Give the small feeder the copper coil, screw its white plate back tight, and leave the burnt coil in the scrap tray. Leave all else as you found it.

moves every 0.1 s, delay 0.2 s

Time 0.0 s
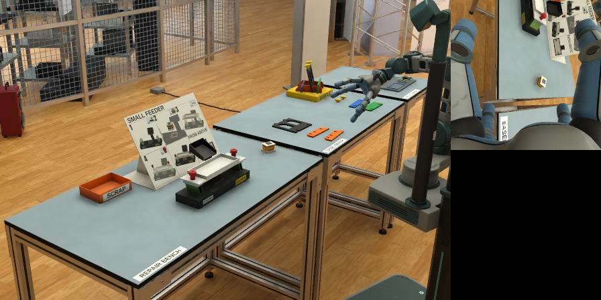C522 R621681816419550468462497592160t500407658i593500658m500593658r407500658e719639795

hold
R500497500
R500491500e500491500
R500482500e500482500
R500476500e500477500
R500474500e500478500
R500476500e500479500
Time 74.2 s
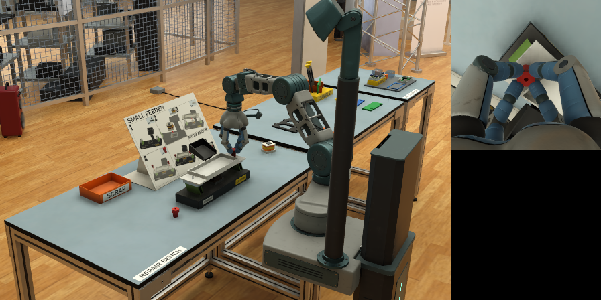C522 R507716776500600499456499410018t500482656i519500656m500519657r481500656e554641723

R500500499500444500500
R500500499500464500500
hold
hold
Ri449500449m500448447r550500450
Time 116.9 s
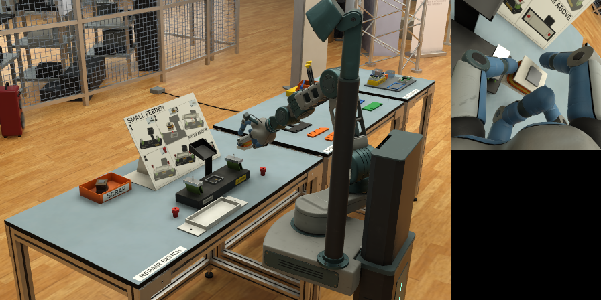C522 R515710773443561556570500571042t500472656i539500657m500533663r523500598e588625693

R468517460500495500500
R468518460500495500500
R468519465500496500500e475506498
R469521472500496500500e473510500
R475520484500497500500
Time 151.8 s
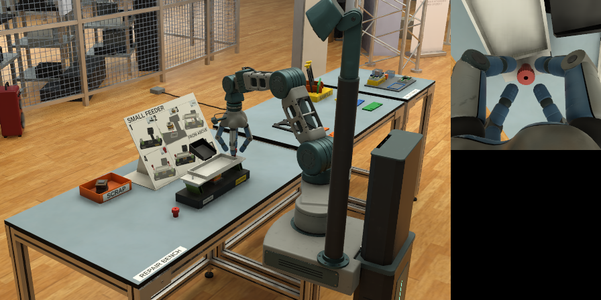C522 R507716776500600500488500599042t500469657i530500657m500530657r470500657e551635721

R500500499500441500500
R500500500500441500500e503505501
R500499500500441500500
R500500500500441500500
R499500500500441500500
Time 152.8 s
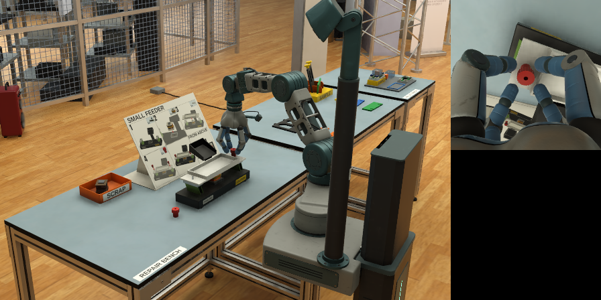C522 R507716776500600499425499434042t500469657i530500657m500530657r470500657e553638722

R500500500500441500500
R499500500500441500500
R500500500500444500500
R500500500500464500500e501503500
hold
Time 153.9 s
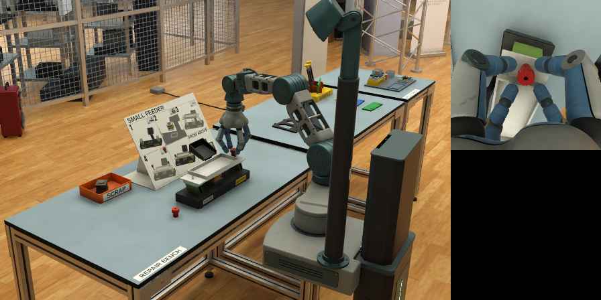C522 R507716776500600500543500410042t500469657i530500657m500530657r470500657e554640722

R500501500500504500500t500511500i489500500m500489500r511500500
R500501500500509500500t500505500i495500500m500495500r505500500
R500500500500528500500t500509495i484500492m500485492r516500492
R500501500500548500500t500524485i463500475m500464475r537500475
R500500500500558500500t500536473i450500453m500450454r550500453e500499500
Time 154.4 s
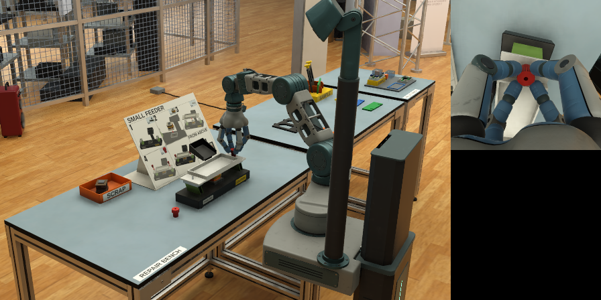C522 R507716776500600500524500403023t500479657i521500657m500521657r479500657e553640722

R500499499500560500500t500536473i449500450m500449451r551500450
R500499499500560500500t500535473
R500499500500560500500
R500499500500560500500e499498500
R500499500500560500500
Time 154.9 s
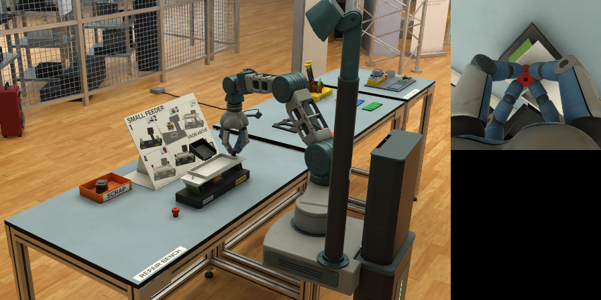C522 R507717776499600500426499433019t500482655i519500656m500519656r481500656e553638722

R500499500500560499500
R499499500500560499500
R500499500500560500500e499499500
R500499500500559500500
R500499500500559500500
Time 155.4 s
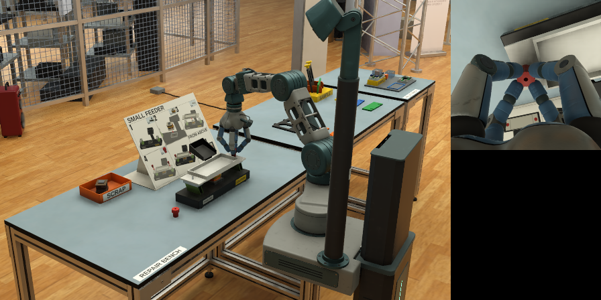C522 R507717776500600500407500536019t500481655i519500656m500519656r481500656e552637722

R500499500500560500500
R500498500500560500500
R500498500500560500500e499499500
R500498500500560500500
R500498500500560501500
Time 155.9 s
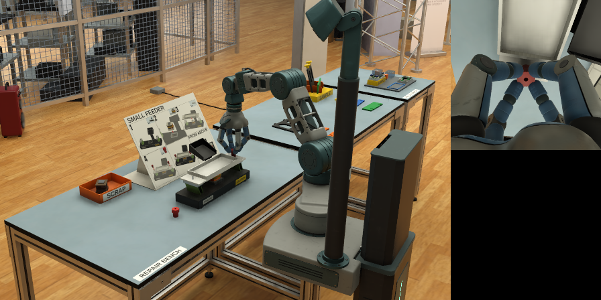C522 R507717776500600500488500599019t500481655i519500656m500519656r481500656e551635721

R500498500500560500500
R500498500500560500500t500534474
R500498500500560500500
R500498500500560501500e500499500
R500498500500559501500
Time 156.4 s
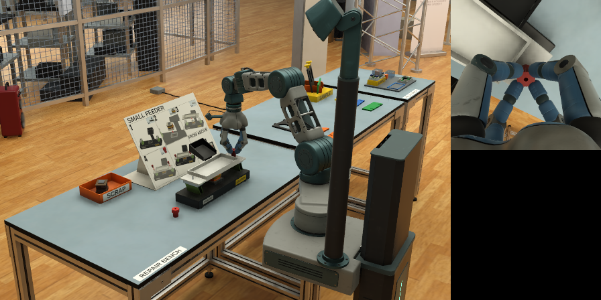C522 R507717776501600500583499555019t500481655i519500656m500519656r481500656e549633721

R500498500500559500500
R500498500500560500500
R500498500500556500500
R500498500500536500500
hold
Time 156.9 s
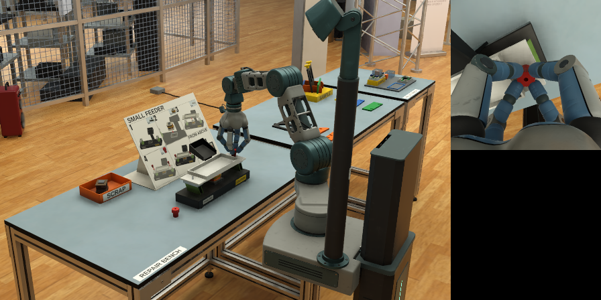C522 R507717776500600500589500454019t500481655i519500656m500519656r481500656e548632720

R500498499501502500500
hold
hold
R500498500500499500500t500519489i469500479m500469479r531500479
R500497500500497500500t500501500i499500500m500501500r499500500
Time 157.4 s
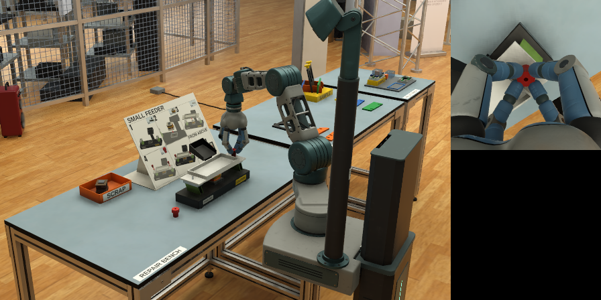C522 R507717776501600500582500443019t500481655i519500656m500519656r481500656e547632720

R500497500500494500500t500498500i502500500m500502500r498500500
R500497499500487501500t500496500i504500500m500504500r496500500
R500498499500469501500t500493500i508500500m500507500r493500500e506502501
R501500500500452500500t500491501i509500500m500508500r492500500
R501501500500443500500t500494502m500506501
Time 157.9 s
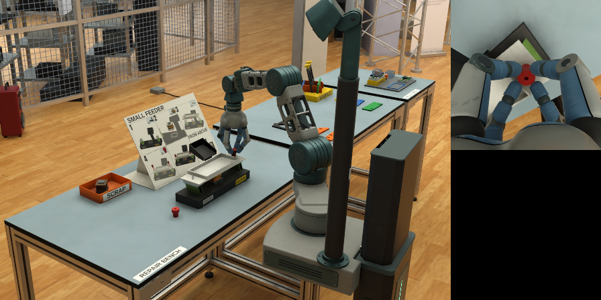C522 R506716776500600500594500465028t500477655i524500657m500524656r476500656e548632720

R500501500500441500500r496500501
R500500499500440500500t500499501
R500500500500441500500t500499500e504505503
R500500500500441500500
R501500500500441500500
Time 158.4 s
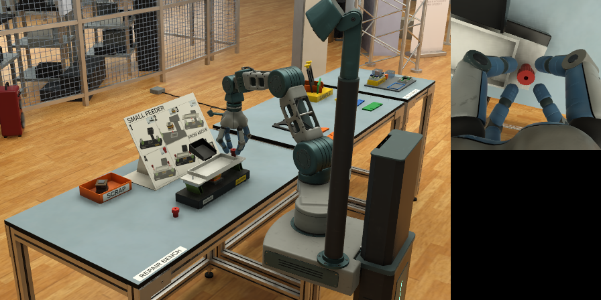C522 R507716776500600500576500565041t500470657i531500657m500530657r469500657e550634721

R500500500500440500500
R499500500500440500500
R500499500500441500500
R500499500500441500500e504505502
R500500500500441500500
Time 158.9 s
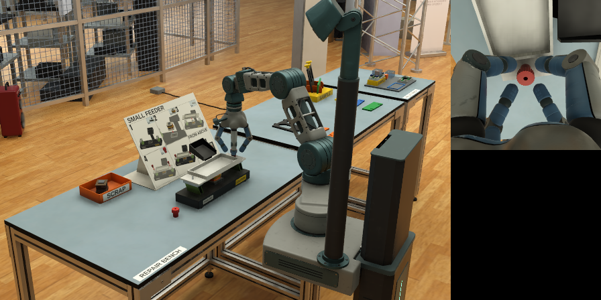C522 R507716776500600500478500597041t500470657i531500657m500530657r469500658e551635721

R501501500500441500500
R500500500500441500500
R499500499500441500500
R500500500500441500500
R500500500501441500500e502505501
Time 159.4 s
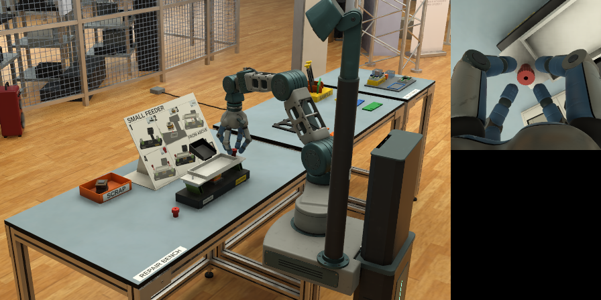C522 R507716776499600500403499526041t500470657i531500657m500530657r469500658e552637722

R500500500501440500500
R500500500500440500500
R499500500500441500500
R500500500500441500500
R501499500501441500500
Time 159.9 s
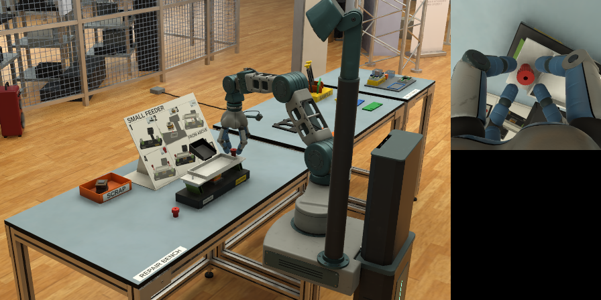C522 R507716776500600499433499426041t500470657i531500657m500530657r469500658e553638722

R500499500501441500500e501504500
R499500500500441500500
R500500500500444500500
R500500500500465500500
R500500500500487500500
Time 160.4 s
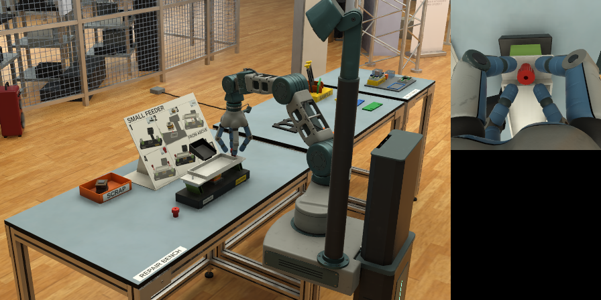C522 R507716776500600499532499405041t500470657i531500657m500530657r469500658e554640722

hold
R500500500
hold
Rt500511500i489500501m500488500r512500500
R500501500
R500501500500502500500t500512500i489500500m500488500r512500500
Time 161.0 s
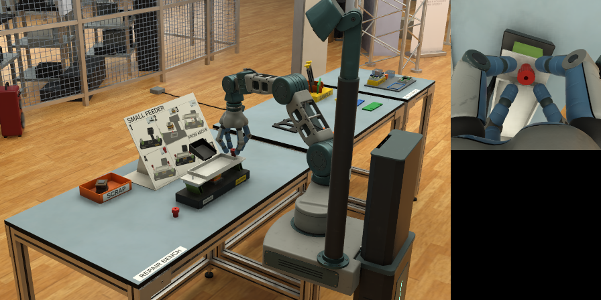C522 R507716776500600499543499410041t500470657i531500657m500530657r470500658e554640722

R500501500500505500500t500505498i492500497m500492497r508500497
R500501500500518500500t500519489i471500482m500471481r529500482
R500502500500539500500t500531477i455500462m500454460r545500461e501501500
R500501500500554500500t500535474i452500456m500451454r549500455
R500500500500559500500t500536472i450500452m500449450r550500451
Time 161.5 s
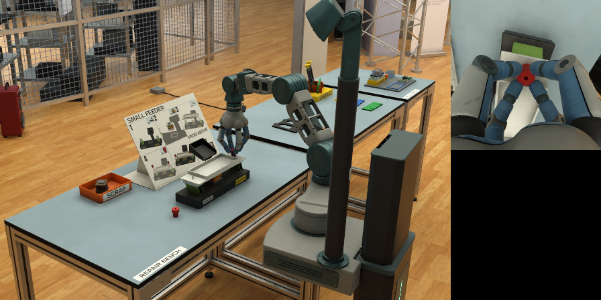C522 R507717776500600499525499403020t500481657i520500657m500519657r481500657e554640722

R500499500500560499500i450500451m500449449r550500450
R500499500500560499500
R500499499500560500500e500498499
R500499499500560500500
R500499499500560500500
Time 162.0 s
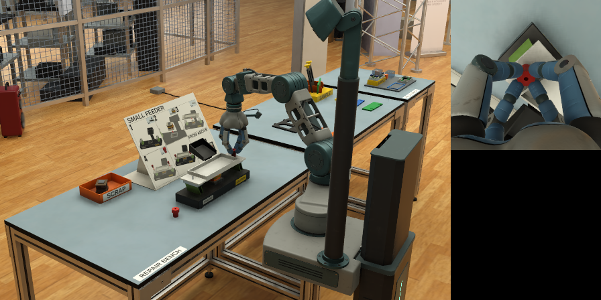C522 R507717776500600500426500432018t500481656i519500656m500519657r482500656e553638722

R500499499500560499500
R500499499500560500500e499499500
R500499499500560500500
R500499499500560500500
R500499500499560500500
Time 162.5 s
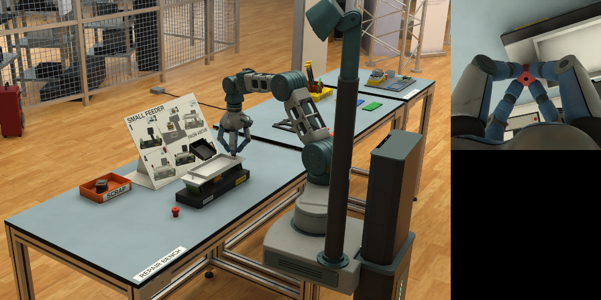C522 R507717776499600500406499535018t500481656i519500656m500519657r482500657e553637722

R500499500499560500500
R500499500500560500500e498499500
R499499500500560500500
R499499500500559500500
R499499500500559500500
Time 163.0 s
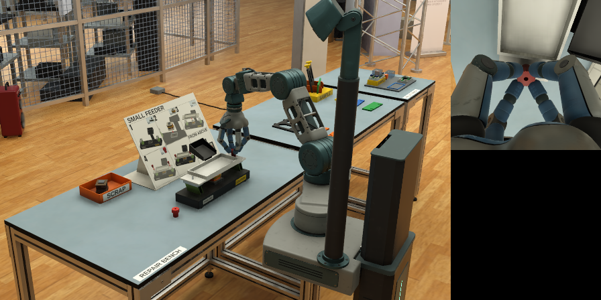C522 R507717776500600501489500599018t500481656i519500656m500519657r482500657e551635721

R499499500500560500500
R500499500500560501500e499498500
R500499500500560501500
R500499500500560500500
R500499500500560500500
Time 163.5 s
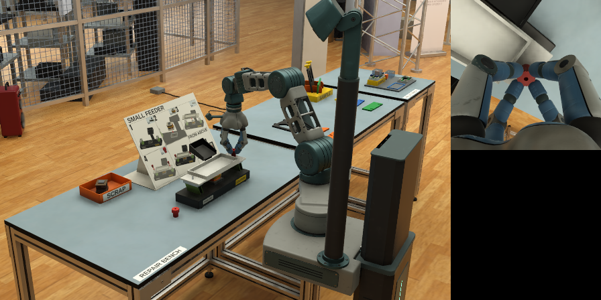C522 R507717776500600500583500556018t500481656i519500656m500519657r482500657e550634721

R500499500500560500500e499498499
R500499500500560500500
R500499500500547500500
R500499500501523500500
R500499500501506500500
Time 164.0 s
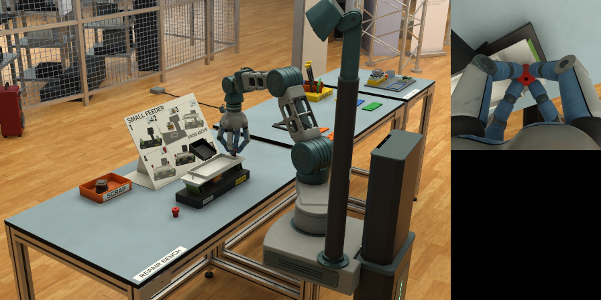C522 R507717776500600499588499453018t500481656i519500656m500519657r482500657e548632720

hold
hold
R500498500500499500500t500520488i470500480m500468478r531500479
R500498500500497501500t500499500i501500500m500499500r501500500
R500498500500494501500t500498500i502500500m500502500r498500500
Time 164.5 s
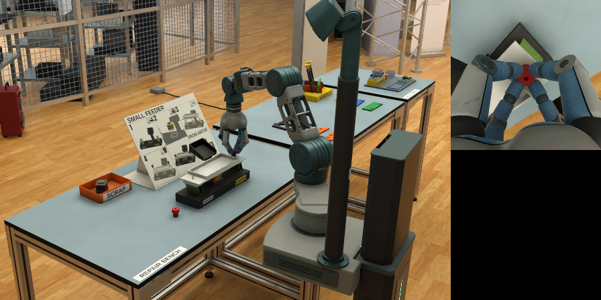C522 R507717776501600500583499444019t500481656i519500656m500519657r482500657e547632720

R500498500500488500500t500496500i504500500m500504500r496500500
R500498500500470500500t500492500i507500500m500509499r491500499
R500499500500452500500t500491501i508500500m500510500r490500500
R501500500500444500500t500494501m500507500r492500500e505504502
R500501500500442500500r497500501
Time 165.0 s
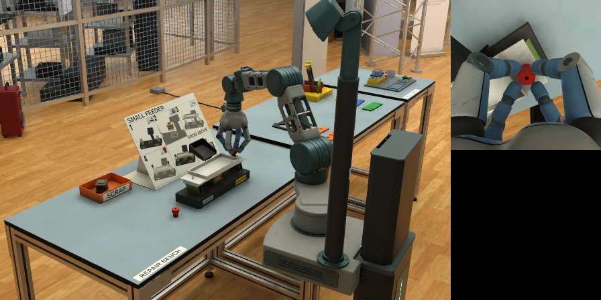C522 R507716776500600500599500483036t500472656i527500657m500528657r473500657e548632720

R500500500500442500500
R500500500500442500500
R500500500500442500500
R500500500500442500500e505505502
R500500500500442500500
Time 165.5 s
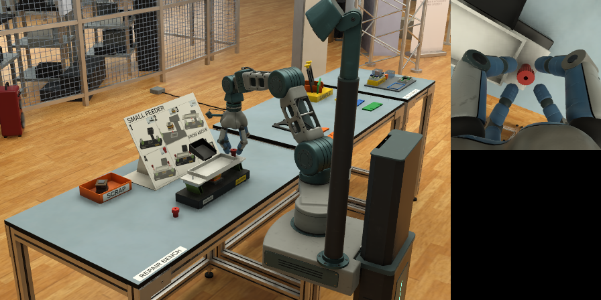C522 R507716776500600500563500578042t500470657i530500657m500531657r470500658e550634721

R501500500500442500500
R500500499500442500500i500500501
R500500500500442500500
R500500500500442500500
R499500500500442500500
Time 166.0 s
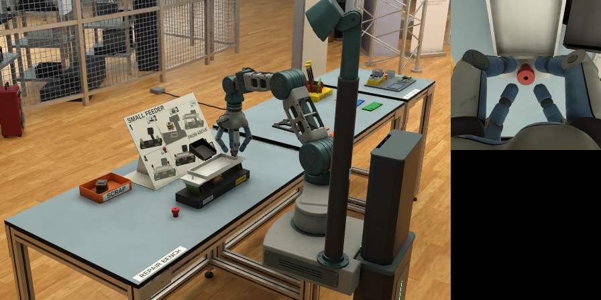C522 R507716776500600501462499593042t500470657i531500658m500531657r470500658e552635721

R499500500500442500500e502505502
R500499500500443499500
R501500500500443499500
R500500500500442500500
R500500500500442500500e503505501
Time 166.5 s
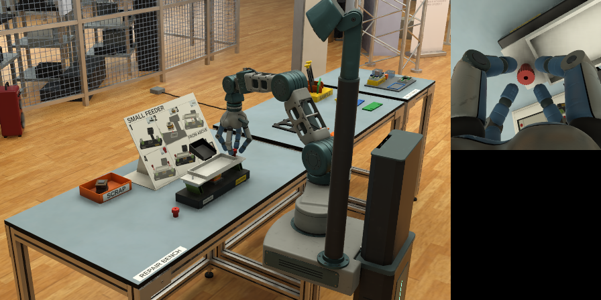C522 R507716776500600500401500513042t500470657i530500658m500531657r470500658e552637722

R500500500500446500500
R500500499500466500500
R499500500500487500500
hold
hold
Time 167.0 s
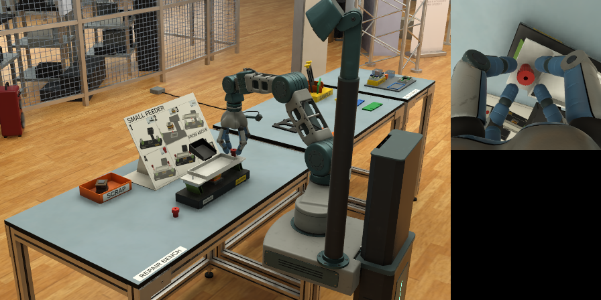C522 R507716776500600500418500443042t500470657i530500658m500531657r470500658e553638722

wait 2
Rt500505501i493500500m500495501r507500500
R500501499500501500500t500511501i487500500m500489501r513500500
R500502499500504500500t500511500i487500499m500489500
R500502500500509500500t500506500i494500500r506500500
R500501500500525500500t500501499i499500499m500494499r501500499
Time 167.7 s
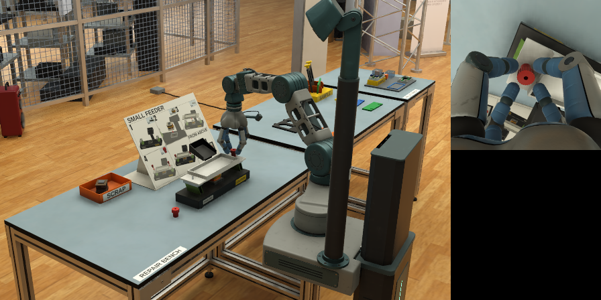C522 R507717776500600500417500444029t500477658i523500658m500525658r477500658e553638722

R500501500500541500500t500516492i476500487m500478488r525500486
R500501500500550500500t500529481i458500469m500460471r543500468
R500500500500552500500t500535475i451500457m500453459r550500457
R500500500500552500500i451500457m500453459r549500457e500500500
R500499500500552500500t500536474i449500453m500451455r551500453
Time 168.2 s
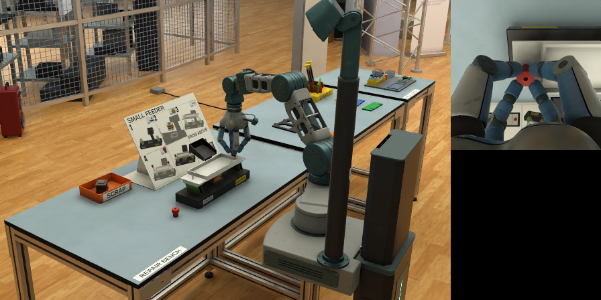C522 R507717776500600500400500503019t500481657i519500657m500519657r481500657e552637722

R500499500500552500500t500537472i448500450m500450452r552500449
R500499500500552500500i448500449m500450451
R500499500500551500500
R500499500500551500500
R500499500500552500500e499499500
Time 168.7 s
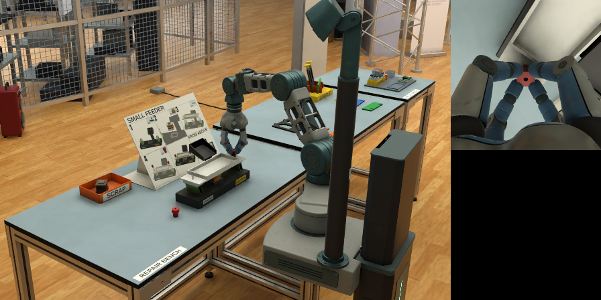C522 R507717776500600500444500583018t500481656i519500657m500519657r481500657e552636721

R500499500500552500500
R500499500500552500500
R500499500500552500500
R500499500500551500500
R500499500500551501500e500499500
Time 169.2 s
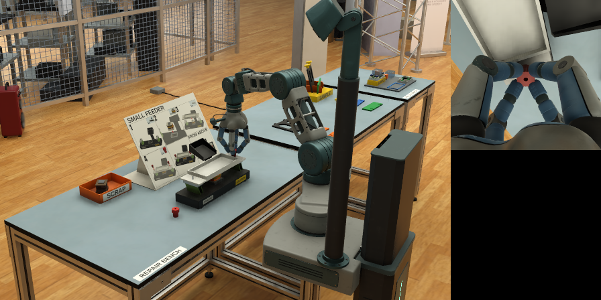C522 R507717776501600500535500594018t500481656i519500657m500519657r481500657e550635721

R500499500500552500500
R500499500500552500500
R500499500500552500500
R500499499500549500500
R500499499500531500500r553500448
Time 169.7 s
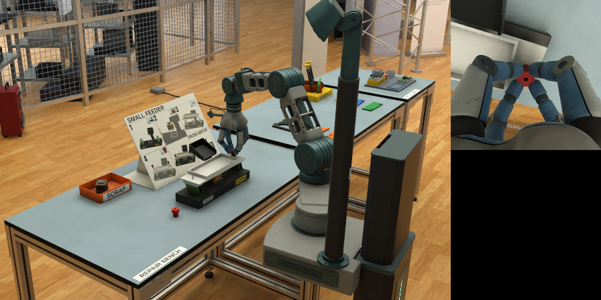C522 R507717776500600500596500527018t500481656i519500657m500519657r481500657e549633721

R500499500500512500500
hold
hold
Rt500529481i456500464m500458466r544500464
Rt500511495i483500491m500483491r518500491
Rt500499500i501500500m500501500r499500500
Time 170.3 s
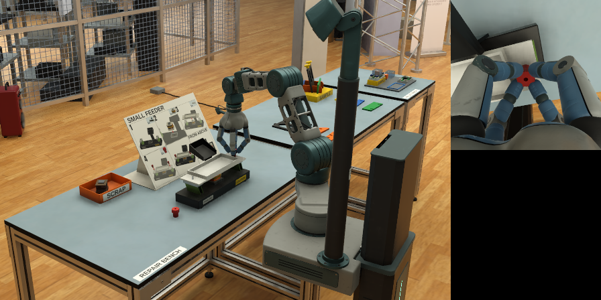C522 R507717776500600500600500491019t500481657i519500657m500519657r481500657e548633720

Rt500497500i503500500m500503500r497500500
Rt500495500i505500500m500505500r495500500
Rt500490500i511500500m500510500r490500499
Rt500491500i510500500m500509500r490500499
R500500499t500495501i506500500m500506500r494500500
Rm500502500
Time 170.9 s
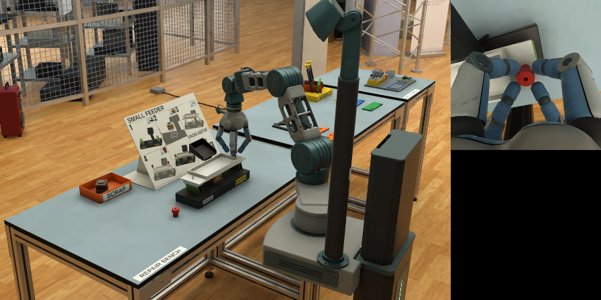C522 R507717776500600500600500490039t500471657i529500658m500529657r471500657e548633720

hold
R500498500
R500488500500499500500
R498477497500495500500e504497495
R492474488500479500500e504496491
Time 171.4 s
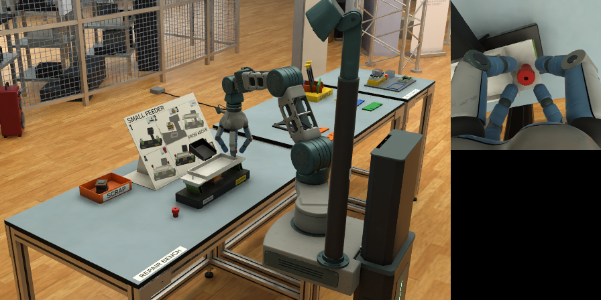C522 R507715776500600500600500491042t500470658i531500658m500531657r469500658e549632720

R486479479500462500500e501494487
R481486473500452500500e499494486
R480491471500449500500e499495487
R481495471500449500500e498497488
R480497470500448500500
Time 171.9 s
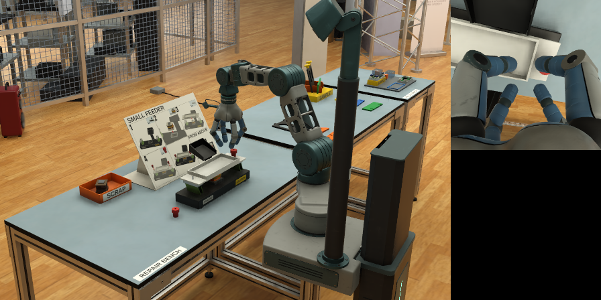C522 R499705765500600500584500554042t500470658i531500658m500531657r469500658e549630714

R479498469500448500500
R479498470499448500500
R480499470499448499500
R480500470500448499500
R480500470500448500500
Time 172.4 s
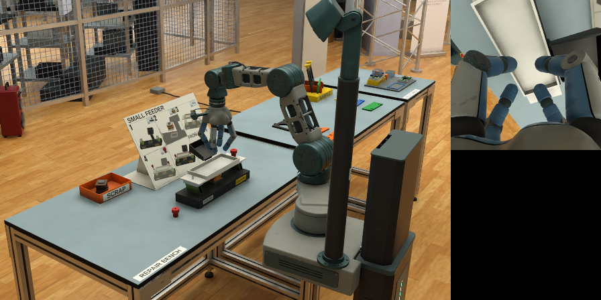C522 R489704749500600500504500600042t500470658i531500658m500531657r469500658e547628707

R480499470499449500500
R480500470499449500500
R479500470500448500500e493503493
R480500470500448500500
R481501470500448500500
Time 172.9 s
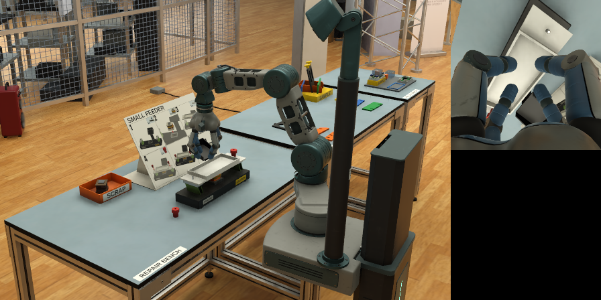C522 R478704733500600500421500561042t500470658i531500658m500531657r469500658e543628702

R480504471500448500500
R481506473500448500500
R483508474499448500500
R484511476499449500500
R484514477500449500500
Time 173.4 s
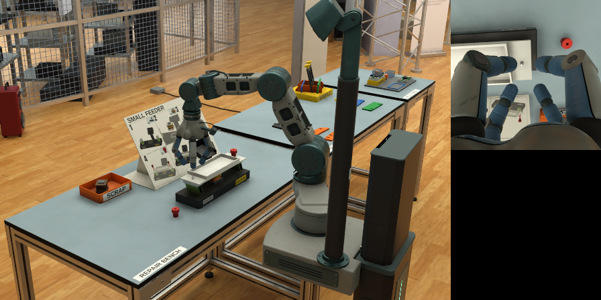C522 R468706718500600500404500471042t500470658i531500658m500531657r469500658e537629699

R485516478500448500500e489507494
R487519479500448500500e488510495
R488522482500448501500
R488525483500448501500
R489527484500449500500
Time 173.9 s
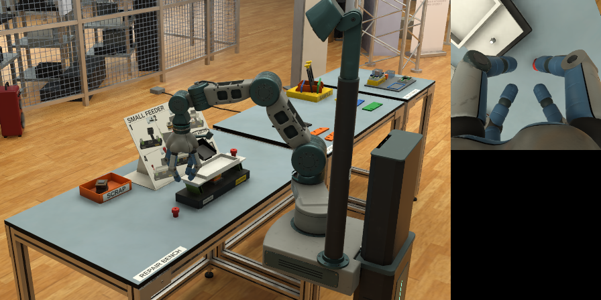C522 R461716707500600500468500405042t500470658i531500658m500531657r469500658e530633696

R490529485500450500500
R492529487500452501500
R494523490500462501500
R496516493500473500500
R498508497500486500500
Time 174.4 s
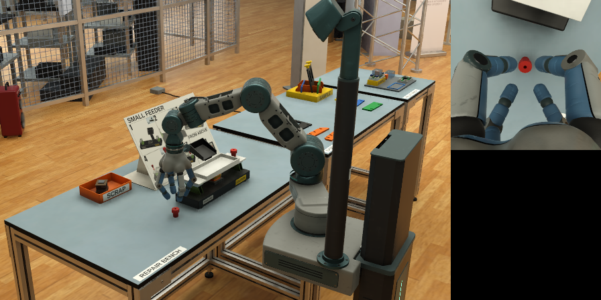C522 R456730700500600500552499414042t500470658i531500658m500531657r469500658e522637694

hold
hold
hold
hold
R500510499
R500520499e496511501
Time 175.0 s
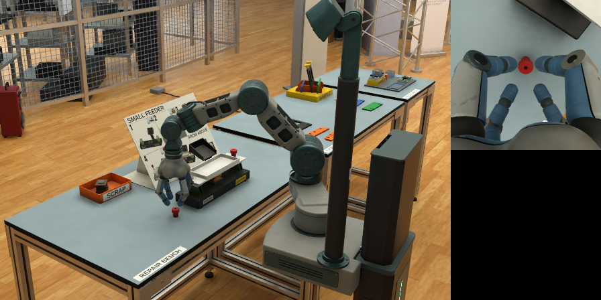C522 R456732699500600500562499421042t500470658i531500658m500531657r469500658e521638693

R499523500e495511501
R500518501
R500511500
hold
hold
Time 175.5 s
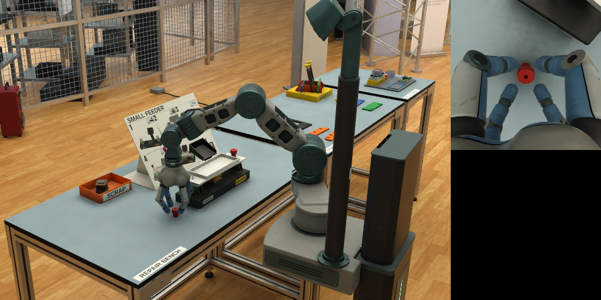C522 R455741699501600500562499421042t500470658i531500658m500531657r469500658e519642694

hold
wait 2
Rt500507500i494500500m500494500r506500500
Rt500513500i488500500m500488500r513500500
Rt500512500i488500500m500488500
Rt500506500i494500500m500495500r506500500
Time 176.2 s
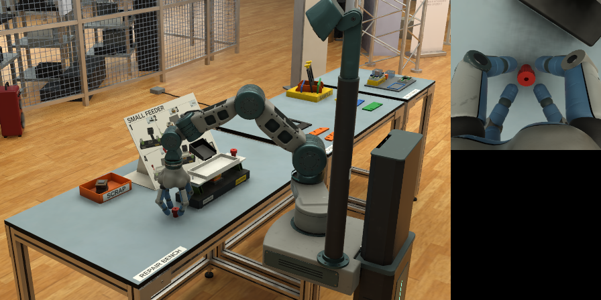C522 R455741699500600500562499421036t500473658i528500658m500528657r471500658e519642694

Rt500502499i498500499m500498499r502500499
Rt500516491i477500487m500476487r523500487
R500499500t500528481i460500471m500459471r539500471
R501489500t500531478i456500465m500455464r543500465
R501478502500499500500t500532477i454500462m500453461r545500463
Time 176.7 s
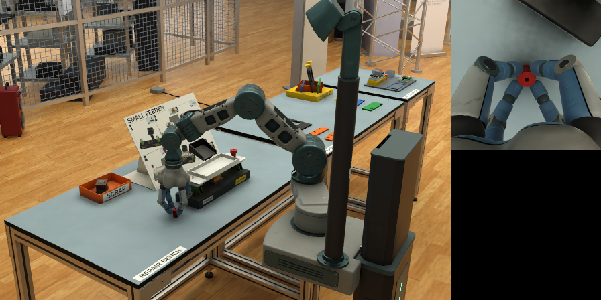C522 R455741699500600500562499421020t500482657i520500657m500521657r481500657e519642694

R505468509500498500500t500535474i451500455m500449453r548500456
R509462516500496500500t500537471i449500450m500447448r550500451
R512459521500496500500i448500449m500447447r551500450
R513460523500495500500
R514462525500495500500
